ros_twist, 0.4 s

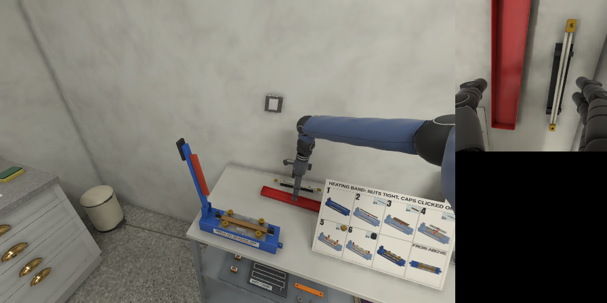R 956 -224 61, 0 -1 -100, 98 -18 0, 152, tips 0 -89 176, 15 88 178, -15 87 178. Camera 146 8 767, 83 14 -54, 16 -99 0

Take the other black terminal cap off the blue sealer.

twist: {linear: {x: -0.012, y: 0.002, z: 0.026}, angular: {x: 0.00, y: 0.00, z: 0.32}}
gripper: {position: 0.144}
thumb: {thumb_x: 0.000, thumb_y: 0.023, thumb_z: -0.001}
index: {index_x: 0.000, index_y: -0.020, index_z: 0.000}
middle: {middle_x: 0.000, middle_y: -0.021, middle_z: 0.000}
